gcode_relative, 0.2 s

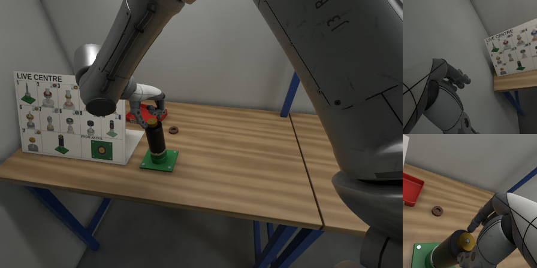R 635 -46 190, 0 -1 -100, 48 -88 1, 24, tips 14 23 134, 17 79 135, 7 46 76, -11 43 67. L 459 524 501, 0 0 -100, -100 0 0, 104, tips 9 10 133, 25 -112 135, 7 -113 135, -11 -113 131. Base. Head -20 41. Camera 133 -25 557, 70 -26 -66, -34 -94 0

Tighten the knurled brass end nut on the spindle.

T1 G91 G1 X-0.8 Y-0.2 Z-1.0 A0.2 B0.5 C23.4 S24.4
T1 M100 (middle) 0.0 0.4 1.2
T1 M100 (ring) 0.0 0.1 1.6
